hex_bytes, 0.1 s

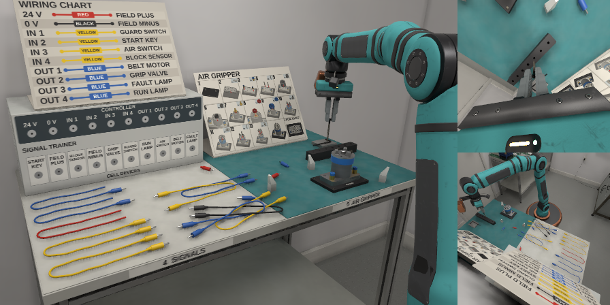R 346 342 1261, 0 100 0, -100 0 7, 9. Base. Camera 485, 1 35 94, 100 -2 0

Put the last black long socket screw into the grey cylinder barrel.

87480379480080480EFFF800800800
